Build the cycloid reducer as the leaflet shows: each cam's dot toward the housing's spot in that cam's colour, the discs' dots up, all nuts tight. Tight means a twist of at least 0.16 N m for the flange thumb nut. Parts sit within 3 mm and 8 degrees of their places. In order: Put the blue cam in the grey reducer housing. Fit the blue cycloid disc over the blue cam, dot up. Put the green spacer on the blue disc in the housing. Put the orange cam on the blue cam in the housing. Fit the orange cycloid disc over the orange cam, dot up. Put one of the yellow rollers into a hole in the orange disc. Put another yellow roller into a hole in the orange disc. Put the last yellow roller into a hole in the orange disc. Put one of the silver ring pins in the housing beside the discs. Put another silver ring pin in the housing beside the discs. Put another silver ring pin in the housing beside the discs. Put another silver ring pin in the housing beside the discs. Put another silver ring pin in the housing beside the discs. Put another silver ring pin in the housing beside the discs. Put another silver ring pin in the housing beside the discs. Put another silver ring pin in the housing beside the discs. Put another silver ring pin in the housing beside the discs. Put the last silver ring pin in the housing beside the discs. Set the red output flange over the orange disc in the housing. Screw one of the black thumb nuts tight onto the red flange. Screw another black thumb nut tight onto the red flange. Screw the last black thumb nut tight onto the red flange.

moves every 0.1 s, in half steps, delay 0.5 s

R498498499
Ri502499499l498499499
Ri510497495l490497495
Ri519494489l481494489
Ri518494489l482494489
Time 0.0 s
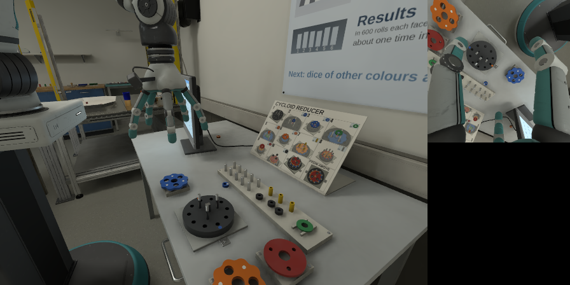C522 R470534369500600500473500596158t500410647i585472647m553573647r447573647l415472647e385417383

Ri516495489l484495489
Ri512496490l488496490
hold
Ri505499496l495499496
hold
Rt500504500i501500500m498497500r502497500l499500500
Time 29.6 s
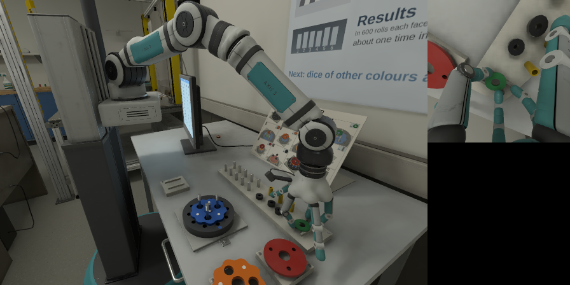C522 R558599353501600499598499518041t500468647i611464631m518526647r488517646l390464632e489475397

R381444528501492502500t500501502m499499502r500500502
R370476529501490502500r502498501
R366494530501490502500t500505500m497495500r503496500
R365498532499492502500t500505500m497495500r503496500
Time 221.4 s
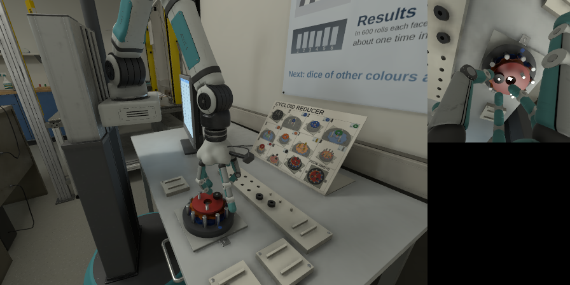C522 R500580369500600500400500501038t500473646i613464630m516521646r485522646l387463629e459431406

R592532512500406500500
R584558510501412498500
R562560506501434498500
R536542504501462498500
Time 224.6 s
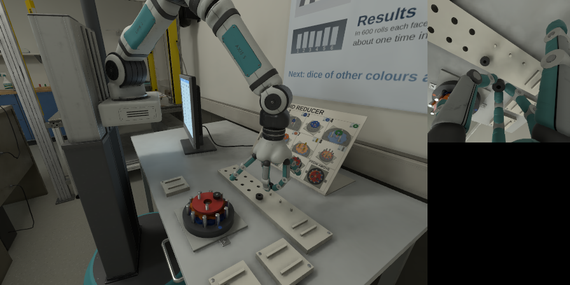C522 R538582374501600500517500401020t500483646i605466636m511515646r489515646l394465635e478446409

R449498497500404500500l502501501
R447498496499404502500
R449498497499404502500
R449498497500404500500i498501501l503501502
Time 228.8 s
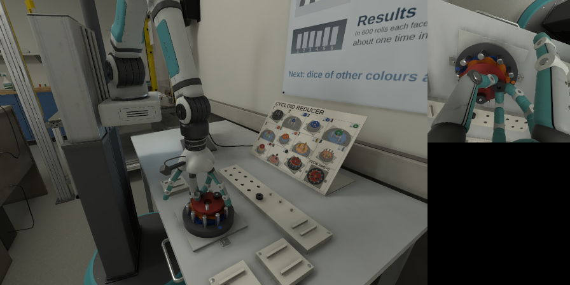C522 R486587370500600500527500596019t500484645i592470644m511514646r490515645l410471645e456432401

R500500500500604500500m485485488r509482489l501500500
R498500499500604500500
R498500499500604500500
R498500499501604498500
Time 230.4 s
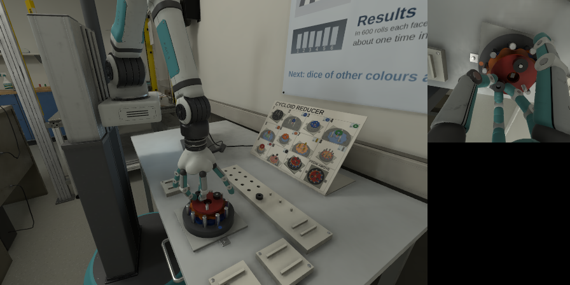C522 R486587370500600500467500406018t500483646i592470644m510514646r490514645l411471645e456432401

R498500501500604500500m487487489r509485489
R498500501500594500500t500510495m494493495r505492495
R498500499500580500500t500499500m500499500r501500500
R500500500500554500500m501500500r500501500
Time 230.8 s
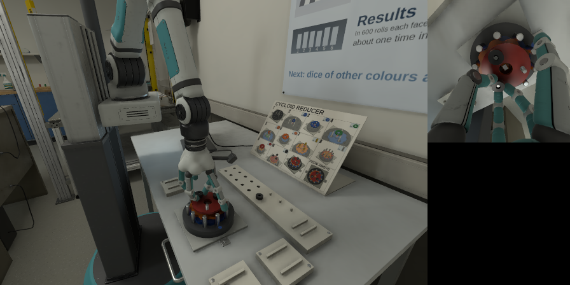C522 R486587370500600500409500459018t500483646i592470644m510514646r489514645l411471645e456432401

Rm500501500
R500500500500486500500t500500499m500501500r499500500
R499500502500452500500t500499500m500502500r499500500
R499500502500426500500t500496500m502503500r498502500
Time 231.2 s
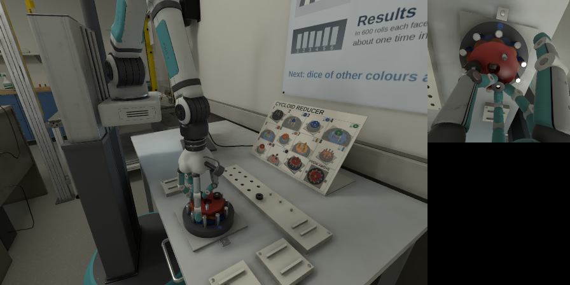C522 R486587370500600500406500534019t500483646i592470644m509514646r489514645l411471645e456432401

R500500500500410500500m502503499r498503499
R498498499500402500500m501502499r499502499
R498498501500400500500i510497494m502502500r499501500l489496494
R499498502500400500500i516495490r500501501l484495491
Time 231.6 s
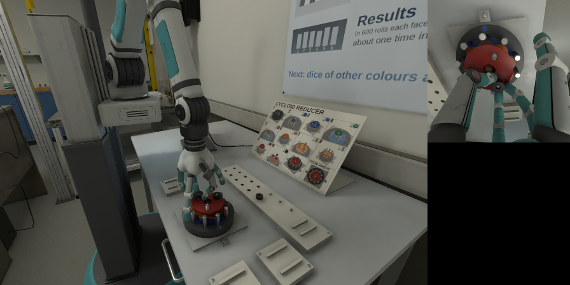C522 R486587370500600500414500551022t500481646i592470644m511515646r488516646l411471645e456432401

R500498500500400500500t500499500i516495489l482495489
R498498499500400500500i511497492r500501501l487496490
R498500501501400498500t500499501i507498493l491497492
R499500502501400498500i505498495l494498495
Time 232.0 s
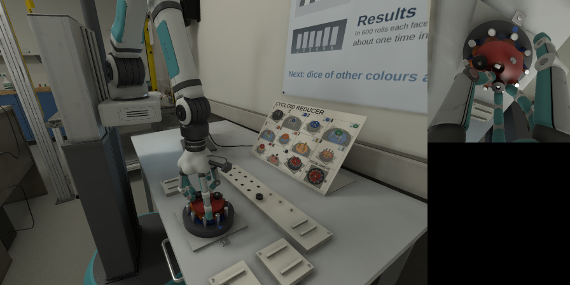C522 R486588370500600500401500488029t500477646i592470644m512518646r486518645l411471645e456433401

R500498500500400500500
R500498500498398499500i504499496l498499498
R499498502500398500500i504499496
R498498501500400500500
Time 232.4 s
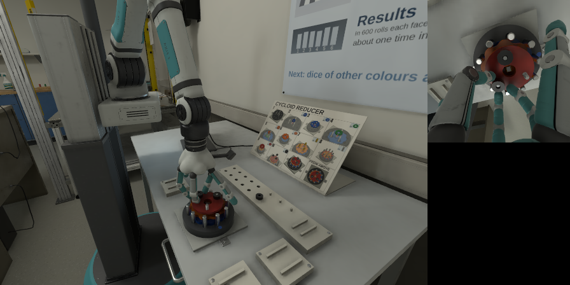C522 R486587370500600500437500422031t500477646i607465634m514519646r486519646l394466635e456432401

R498500499500400500500l497499497
R500500500500400500500l496499496
R499498502500400500500l496499496
R499498502498400499500
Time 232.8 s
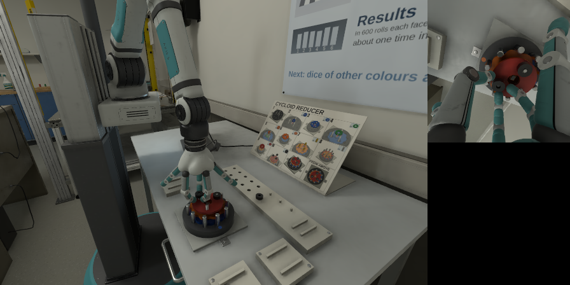C522 R486587370500600500510500400032t500476647i609465633m514519646r486519647l387463629e456432401

R498498501498400499500
R498498501500400500500l496499496
R500500500500400500500
R500500500500400500500
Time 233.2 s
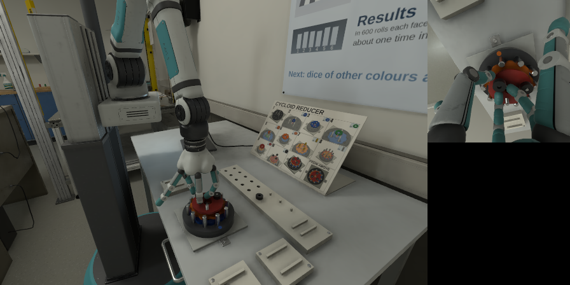C522 R486588370500600500576500435032t500476647i609465633m514519646r486519647l390464631e456433401

R500498500500400500500l497499497
R499498502498400499500
R498498501498400499500
R498498501499400502500
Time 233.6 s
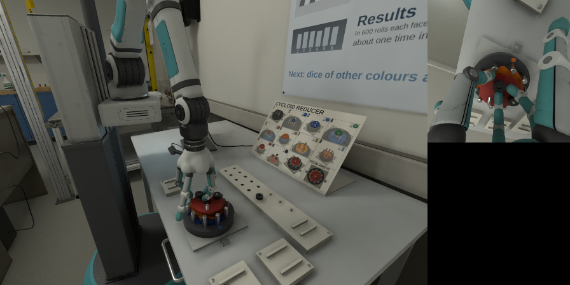C522 R486587370500600500600500507032t500476647i609465633m514519646r486519647l390464632e456432401

R500498500500400500500
R500500500500400500500
R498500501500402500500t500503500m500500501r501499500l499499499
R499498502500412500500t500506500m498497501r503496500
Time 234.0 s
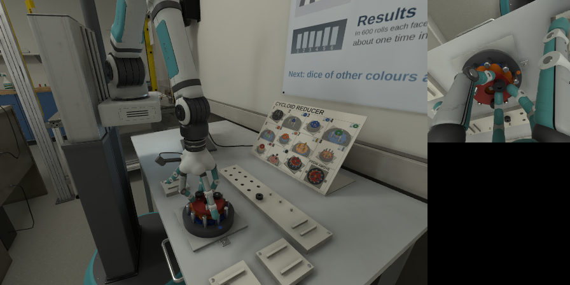C522 R486588370500600500567500574032t500476647i609465633m514519646r486519647l389464631e456432401

R499498502500430500500
R498498501500460500500t500506500m497495500r503496500l499500499
Rt500506500m496495500r503496500
Rt500501499m496495499r500500499
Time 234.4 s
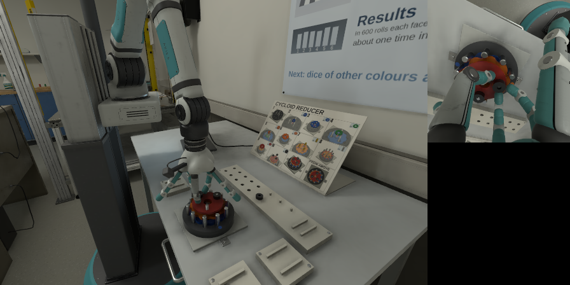C522 R486587370500600500496500600032t500476647i609465633m514519646r486519647l388464630e456432401

R499500502500500500500t500504498m499498499r502498499
R499500502500504500500t500512493i502499498m495493494r506492494l500500499
R500500500500530500500t500520488i499500500m491488490r511486491l503501502
R500500500500558500500t500519489i496501503m490488491l506502505
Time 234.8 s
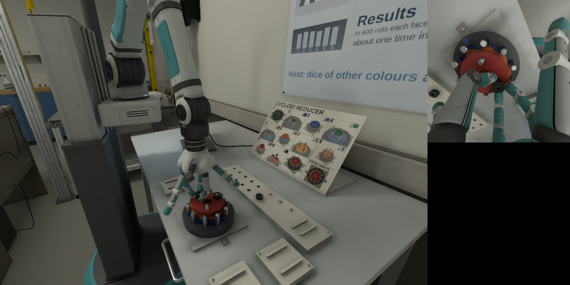C522 R486587370500600500447500585024t500481647i609465633m512516647r488516647l388463630e456432401

R499498502498580499500t500519489i495502504m489488491r509486491l506502505
R499498502498594499500t500521488i496501503m487486490r510483490l504501503
R500498500500600500500t500523486m486484488r511481488
R500498500501602498500t500523485i499500500m485484488l501501501
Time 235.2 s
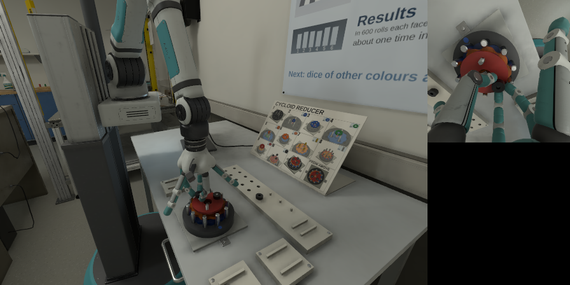C522 R486587370500600500447500585021t500482647i609465633m511514647r488516647l389464631e456432401

R500498500500600500500
R500498500500600500500
R500498500500600500500
R500498500500600500500
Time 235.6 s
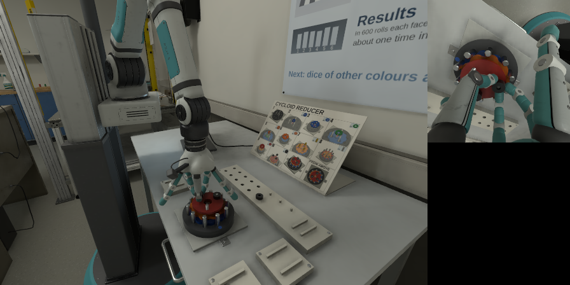C522 R486588370500600500502500600019t500484646i601467639m512513646r490516646l398467639e457433401

R500498500500602500500m484485487l501500500
R500498500500602500500
R501498498500600500500
R501498498500600500500l504501502
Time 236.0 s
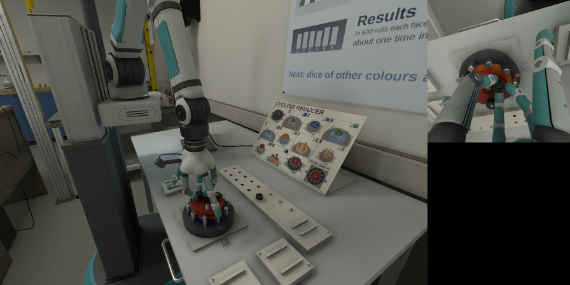C522 R486588370500600500571500570019t500484646i596469643m512513646r490516646l400468640e457433401

R499498498498600499500m484484487l506502503
R499498498498600499500
R499498498500600500500r509481488l505502503
R499498498500600500500m483485487l505501502
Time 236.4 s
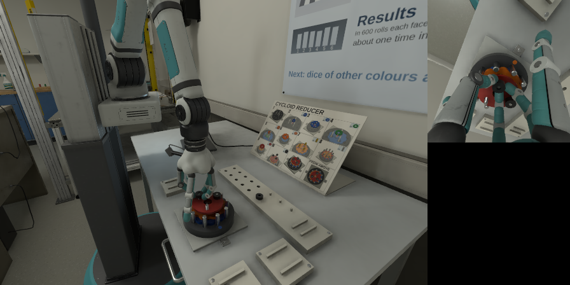C522 R486588370500600500600500500019t500484646i595469643m512514647r490516646l401468641e457433401

R499498498500602500500
R499498498501602498500
R497498497500600500500
R496498499500600500500
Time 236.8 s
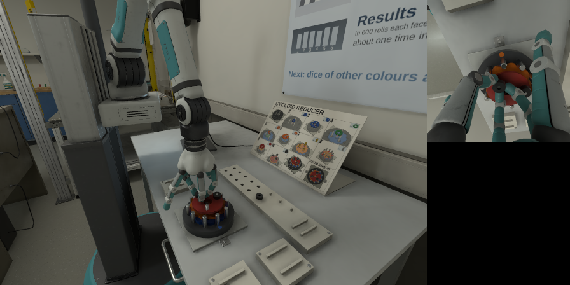C522 R486588370500600500572500431019t500484646i595469643m511514647r491516646l406470643e457433401

R496498499498600499500
R496498499500600500500
R496498499500600500500
R496498501500602500500
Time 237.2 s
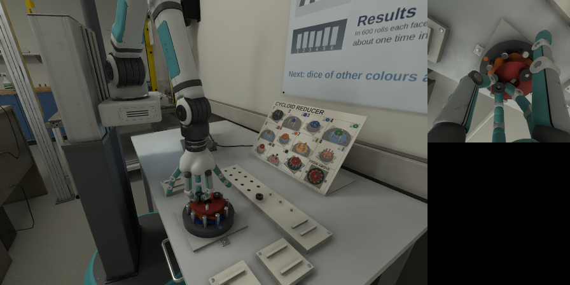C522 R486588370500600501503501400018t500484647i595469643m510514646r490515646l411471645e457433401

R496498501500600500500t501523485m487485488
R496498501500600500500
R498498501500600500500
R498498501500594500500t500514493i503499498m492491494r507490494
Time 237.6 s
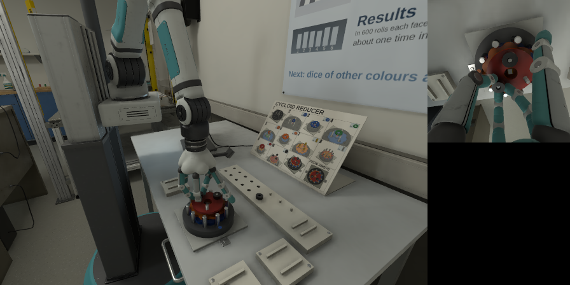C522 R486588370500600500433500426018t500484647i595469643m510514646r489514646l411471645e457433401

R498498501500582500500t500501500i501500500m499499500r501499500
R498498501500560500500t500499500m500501500r499500500
R499498502500528500500r499500500
R499500502500494500500t500500499m500501499r499500499
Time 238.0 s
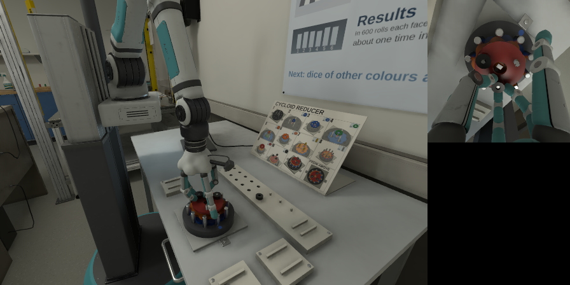C522 R486588370500600500400500494018t500483647i595469643m509514646r489514646l411471645e457433401

R500500500500460500500t500500499i499500500r499501499
R498498499500432500500t500495499i503499498m502504499r498504499l496499498
R498498501500412500500t500494499i510497493m504505500r497506500l488496493
R499498502500402500500i512496492m503504500r498504500l487496492
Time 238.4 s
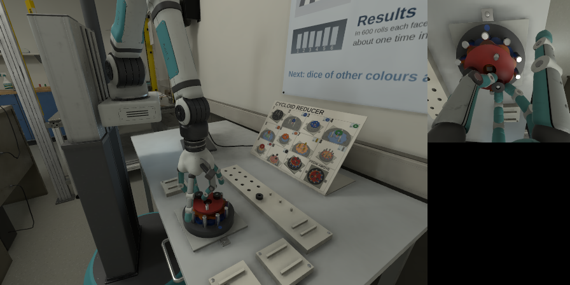C522 R486588370500600500415500553021t500482648i595469643m511515647r488516647l411471645e456433401

R499498502498400499500t500498500i509497493m502502501r500501501l484495490
R500498500498400499500i507498494r501499500l487496491
R500498500500400500500t500501500l490497493
R500500500500400500500m500499500l494498495
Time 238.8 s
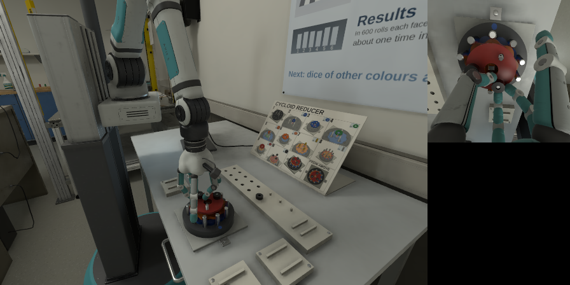C522 R486588370500600500404500529025t500480647i595469643m511516646r487517646l411471645e456433401

R498500501500400500500
R498498501500398500500
R498498499500400500500i503499497
R500498500500400500500i504498496
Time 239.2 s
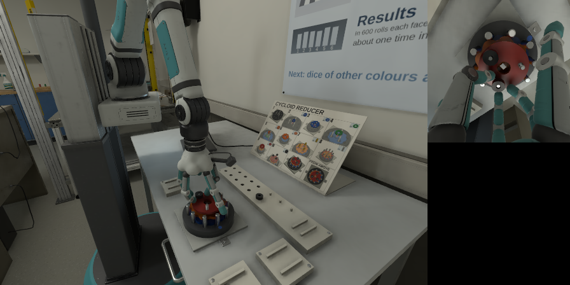C522 R486588370500600500411500455033t500475646i605466636m514520647r485520647l393465634e456432401

R499498502500400500500
R499498502500400500500
R498498501500400500500
R498498499500400500500
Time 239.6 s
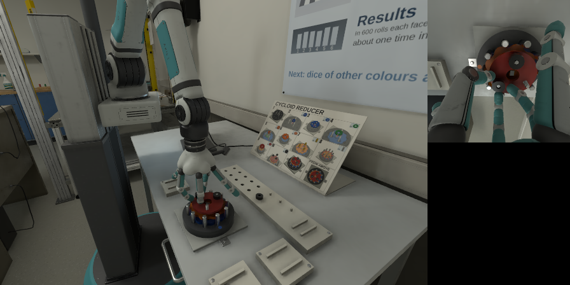C522 R486588370500600500468500405032t500476646i606466636m514519647r486519646l387463629e456433401

R500498500500400500500
R499500502498398499500
R499500502498398499500
R499498502500400500500
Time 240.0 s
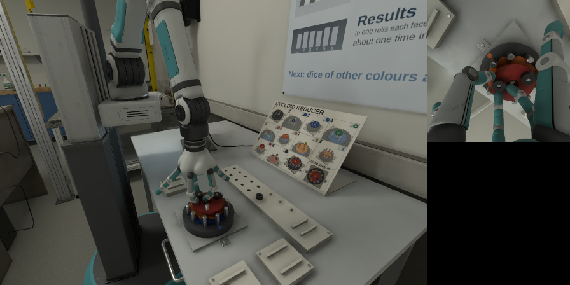C522 R486588370500600500543500410032t500476646i605465636m514519647r486519646l387463629e456433401

R500498500500400500500
R498498499500400500500
R498498501500400500500
R499498502498400499500
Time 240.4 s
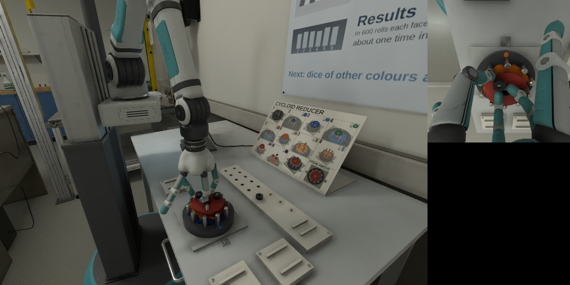C522 R486588370500600500594500465032t500476646i605465636m514519647r486519646l387463629e456432401

R499498502498400499500
R498498499500400500500
R498498499500400500500
R499500502500400500500
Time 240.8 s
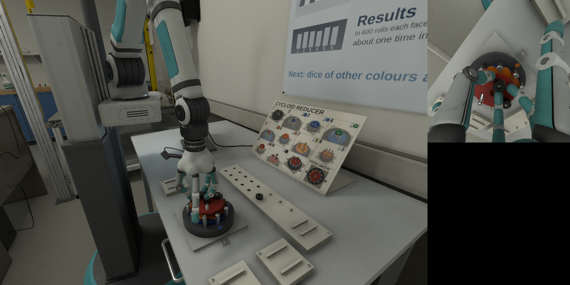C522 R486588370500600501591499541032t500476646i605465636m514519647r486519646l387463629e456433401

R499500502498400499500i507498493m499499500
R499498502498410499500t500504500m497496500r503497500
R498498501500426500500r503496500
R498498499500454500500t500504500m497496500
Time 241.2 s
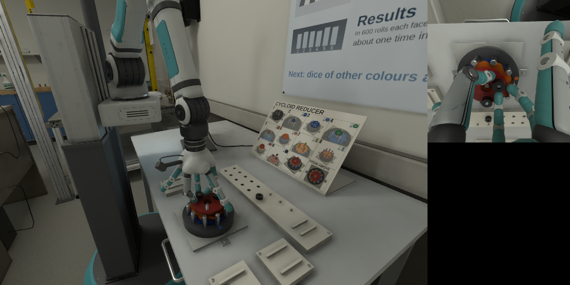C522 R486587370500600500537500593032t500476646i605465636m514519647r486519646l387463629e456432401

Rt500504500m497495500r503496500
R500498500500498500500t500504500m497496500r500499500
Rt500502500m499499499
R499500502500502500500t500506496i504499497m495494495r505494496l501500501
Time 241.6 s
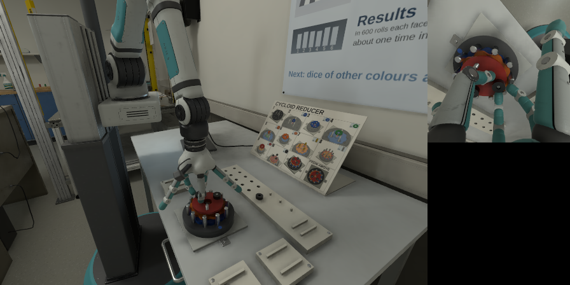C522 R486588370500600500465500594030t500477646i607465634m513518647r486519646l387463629e456432401

R499500502500524500500t500514491i501500499m491488491r510487492l504501503
R499500502500552500500t500515490i497501503m490487491r510486491l507502506
R500498500500578500500t500516491i494502505
R500498500500594500500t500517490i494502505m488487490r509485490l506502505
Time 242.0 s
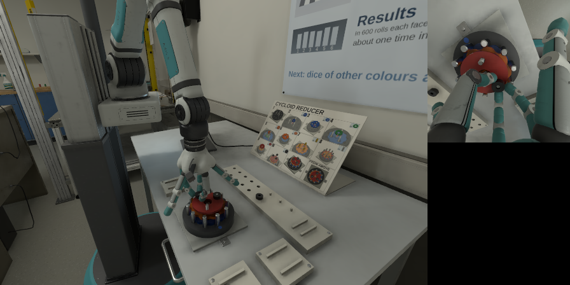C522 R486587370500600500446500584022t500481647i608465633m511515648r488516647l387463629e456432401

R500498500500598500500t500519489i494502505m487485489r510483489l506502505
R500498500500600500500t500520488i494502504m486485488r511482488l506502505
R501498498498600499500l506502504
R501498498498600499500l503501502
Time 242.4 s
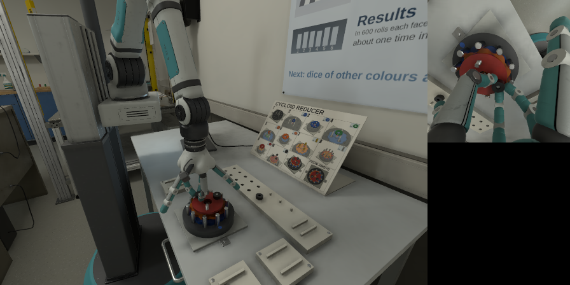C522 R486588370500600500464500593019t500483645i609465633m511513646r490516646l391464632e456433401

R501496498500600500500t500519488i496501502m486485488r510481488
R501498498500600500500i495502503l503501502
R501498498500602500500
R501496496500602500500i495502503m485486488
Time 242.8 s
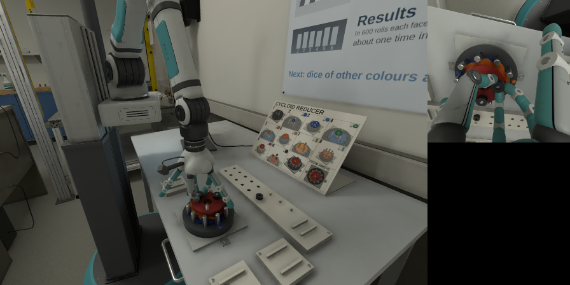C522 R486588370500600501536499593018t500483645i602467639m511513646r490516646l397466638e456433401

R499498496500600500500
R499498496498600499500
R499498498498600499500
R499498498500600500500
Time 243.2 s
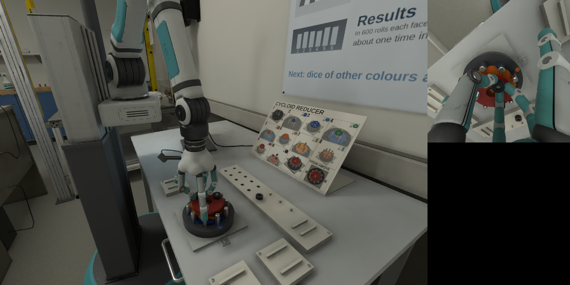C522 R486588370500600500591500542018t500484645i597469642m511513646r490516646l401467640e457433401

R497498495500600500500
R497498497500602500500
R497498497500602500500i499500500m484486488r509481488
R495498497500600500500
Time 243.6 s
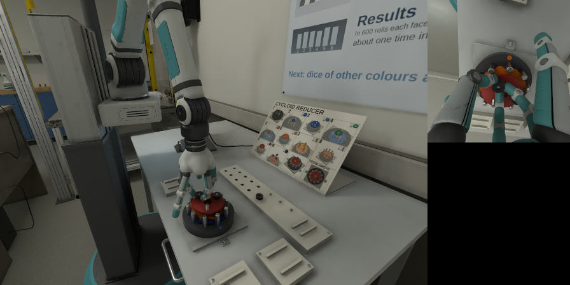C522 R486588370500600500594500466019t500484645i592470644m511513646r490516646l404468642e457433401

R494498498500600500500
R494498500500600500500t501520487i498501501m485487489
R494498500500600500500
R494498500500600500500
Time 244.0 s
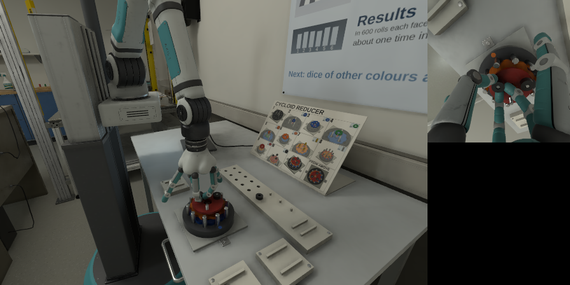C522 R486588370500600500544500410018t500483645i592470644m511513646r490515646l404468642e457433401

R493498502500602500500
R495498503500602500500
R495498503500600500500
R495498503500600500500
